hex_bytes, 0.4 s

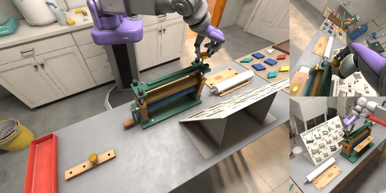R 221 309 474, 0 100 0, 99 0 16, 24, tips 15 27 122, 24 66 123, 6 66 123, -8 29 64, -17 31 56. Base. Camera 586, -6 76 65, 100 7 0

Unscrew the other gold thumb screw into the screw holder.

8027FA7F37FE7F96EBE757FF7EB8077FF81780280281680B800800800800800800800800800
